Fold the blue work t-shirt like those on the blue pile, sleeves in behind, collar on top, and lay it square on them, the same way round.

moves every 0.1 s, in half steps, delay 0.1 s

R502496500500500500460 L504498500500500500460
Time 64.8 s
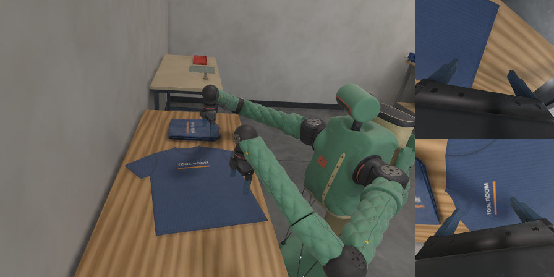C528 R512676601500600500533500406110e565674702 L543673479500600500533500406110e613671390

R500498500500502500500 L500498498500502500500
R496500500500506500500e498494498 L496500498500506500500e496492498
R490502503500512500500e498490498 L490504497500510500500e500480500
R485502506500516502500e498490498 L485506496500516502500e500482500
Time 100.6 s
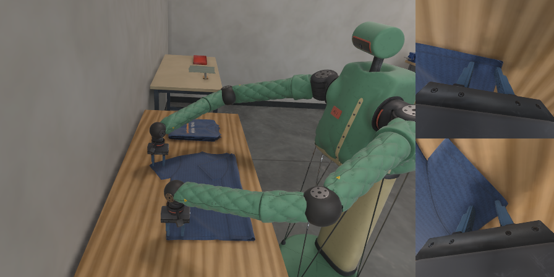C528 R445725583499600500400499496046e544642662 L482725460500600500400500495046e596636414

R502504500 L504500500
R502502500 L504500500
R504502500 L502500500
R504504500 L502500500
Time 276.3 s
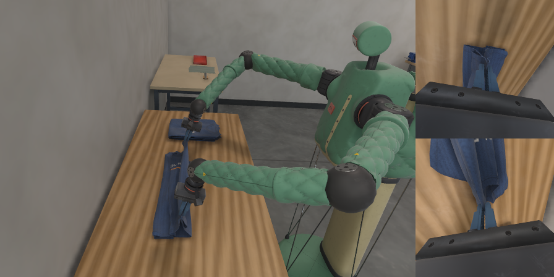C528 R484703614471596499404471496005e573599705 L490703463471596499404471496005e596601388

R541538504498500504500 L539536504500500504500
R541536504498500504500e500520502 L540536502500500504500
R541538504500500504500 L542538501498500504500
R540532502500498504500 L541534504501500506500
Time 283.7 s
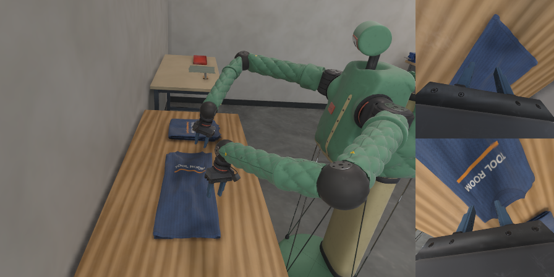C528 R499693586488599506413487548044e561597689 L518695492488599492417486446044e589601395

R462504448498530498500 L494500557504470496500
R462506446498530498500 L494502559504470496500
R464514448498530498500 L494510557504470496500
R464508448498530498500 L492506555504470498500
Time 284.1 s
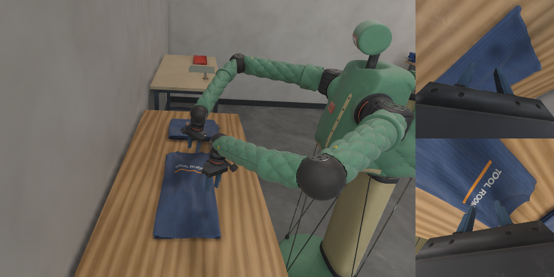C528 R490696575492599507426490566044e554600676 L516696504493599492431490429044e580603404

R466508445498530498500 L492506557504470498500
R468512445496530498500 L494508555504470498500
R468512445496530498500 L492510555504470498500e460520553
R470512445496530498500e474526424 L492512555504470500500
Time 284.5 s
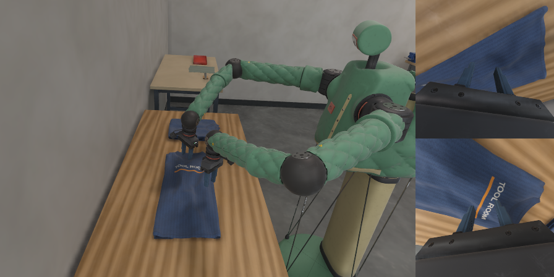C528 R482699563496600506442493581044e548604663 L514699516497600494448493415044e573606412

R470512443496532498500e475530422 L492512557504468500500
R470510445496532498500e480530428 L492510553506468499500
R474512450496530500500 L495514549504470498500
R477508452496530500500 L493512545504470500500
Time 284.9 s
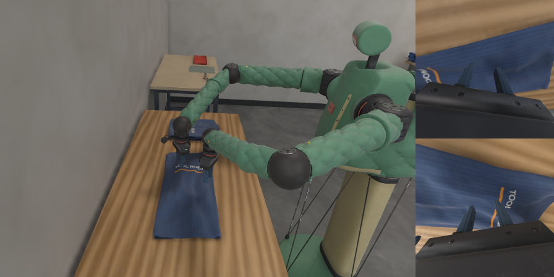C528 R476702552499600504460496591044e544608650 L512702526499600496467496406044e567610421

R479508458496530500500 L493508543504470500500
R482510464496530500500 L496510537504470500500
R484506466496528500500 L498508534502472500500
R487504473496524500500 L497506526502476502500
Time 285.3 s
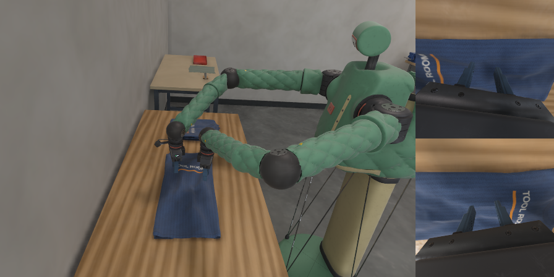C528 R472704543500600502481498598044e542612642 L511705534500600499488499401044e564614426

R491504475496520500500 L497504525502480502500
R494502483498514500500 L498504520502486500500
R494500487498510500500 L500502516500490500500
R497500494500506500500 L501500508500494500500e492508517
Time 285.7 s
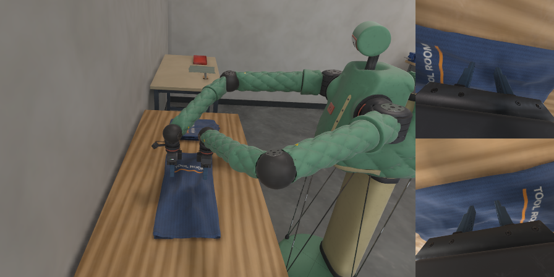C528 R469705538500600500494500600044e541614637 L510706539500600500502500400044e562616429

L502498504e495506511
R502496502 Le495508511
hold
L502496502
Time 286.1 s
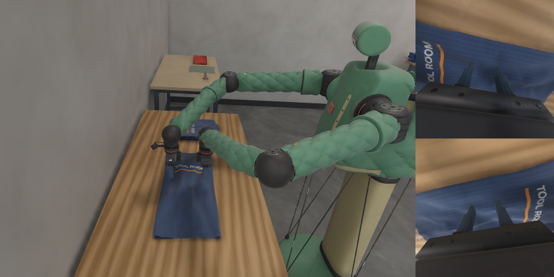C528 R469706538500600500496500600044e541614637 L510706539500600500504500400044e562616430

hold
hold
L502496502
R502496504
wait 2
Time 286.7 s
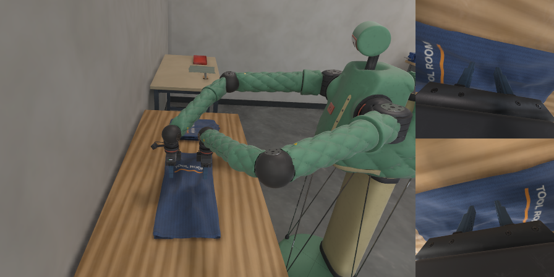C528 R469705538500600500496500600044e541614637 L510706539500600500503500400044e562615430

hold
R502504500500500500540 L502504502500500502540
R502512500500500500540 L502512502500500502540
R504522502500500500540 L502522502500500500540
R504528504500500502531 L502528504500500500540
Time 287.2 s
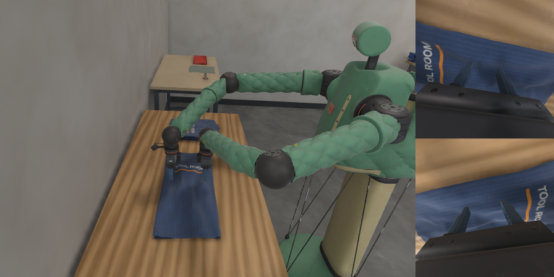C528 R469709538500600500496500600098e541615636 L510710539500600500503500400086e562617430

R504532504 L502530504500500500524
R504530502 L502530502e494520517
R504532502 L504532502
R504530502 L504530502
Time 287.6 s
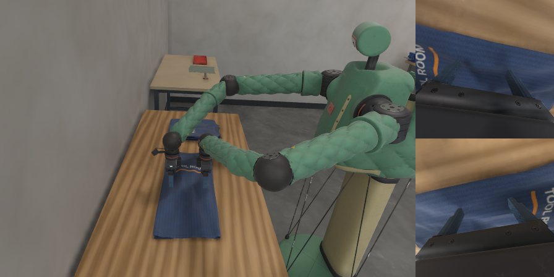C528 R469717538500600500496500600100e542619635 L510717539500600500503500400100e562620431

R506530501 L504530502
R506530499 L502528502
R504524500 L502522502
R502516502 L502516502
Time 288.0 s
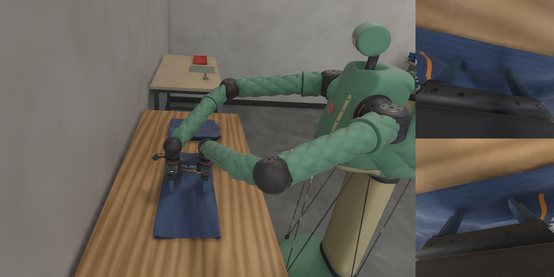C528 R470723538500600500496500600100e542623634 L510723540500600500503500400100e562624432

R502506502 L502508502
hold
hold
hold
hold
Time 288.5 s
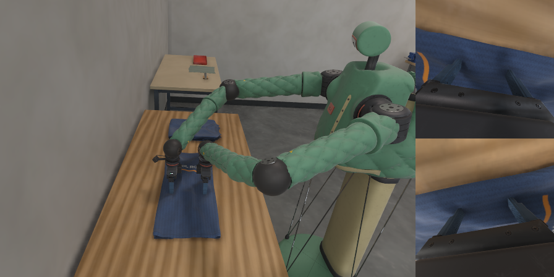C528 R470724538499600500496500600100e542624634 L510724540500600500503500400100e562625432

R502498502
R502502502 L502500502
R502506502 L502504502
R502506502 L502506502
R502506502 L502506502
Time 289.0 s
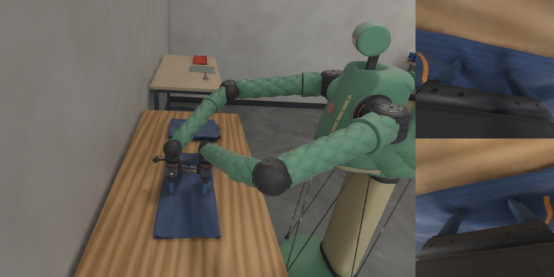C528 R470725538500600500496500600100e542625633 L510725540500600500503500400100e562626433

R502508502 L502506502
R504508502 L502506502
R502508502
R502508502
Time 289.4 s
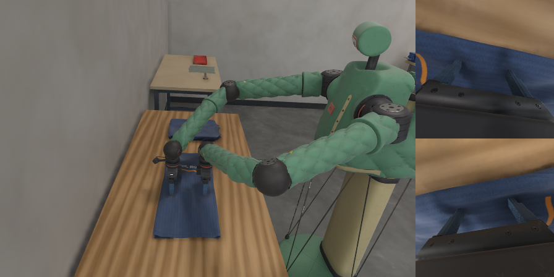C528 R470726538499600500496500600100e542625633 L510726540500600500503500400100e562626433

L502506500
hold
hold
hold
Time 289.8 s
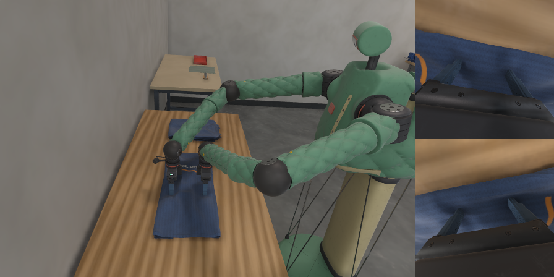C528 R470726538499600500496500600100e542626633 L510726540500600500503500400100e562627433

L502506502500498500500
hold
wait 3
R502506502500500500490 L502506500500500500490
R502506502500500500490 L502506500500500500490
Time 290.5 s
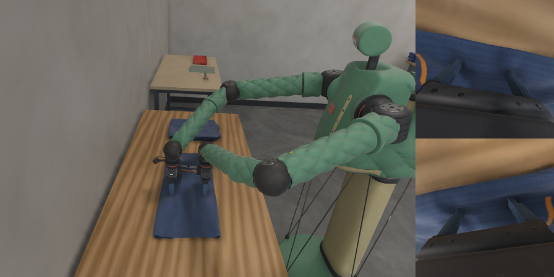C528 R470726538499600500496500600095e542626633 L510726540500600500504500400100e562627433

R502508502500500500490 L502504502500500500490
R502506504500500500490
R504506504500500500490 L502506500500500500490
R504506504500500500490 L502506500500500500490
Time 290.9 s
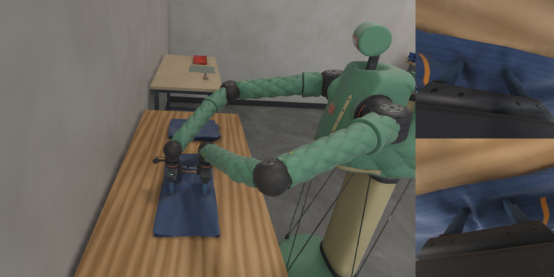C528 R470726538499600500496500600072e542626633 L510726540500600500504500400080e562627433

R502506502500500500490 L502506500500500500490
R502508502500500500490 L502506502500500500490
R502506502500500500490 L504504502500500500490
R502506504500500500490 L504506500500500500490
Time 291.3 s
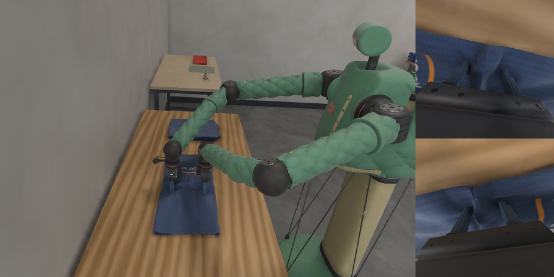C528 R470726538499600500496500600057e542626633 L510726540500600500504500400061e562627433

R502506504500500500490 L502506500500500500490
R502506504500500500490 L502506500500500500490
R504508504500500500490 L502506502500500500490
R504508502500500500490 L504506502500498500490
